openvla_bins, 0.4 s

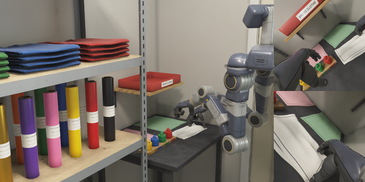R 376 224 2199, 1 97 23, -90 -9 42, 77, tips 10 -13 122, 24 79 125, 6 79 125, -10 41 66, -21 39 60. L 258 155 1885, -13 92 37, 67 35 -65, 68, tips 15 -5 124, 24 -88 125, 6 -88 125, -10 -40 67, -21 -39 60. Base. Camera 1490, -2 -97 -22

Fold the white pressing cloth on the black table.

127 107 124 128 128 128 204 128 128 128 128 128 128 128 128 128 128 128 128 128 128 128 128 128 128 128 128 128 180 128 128 128 128 128 128 128 128 128 128 128 128 128 128 128 128 128 128
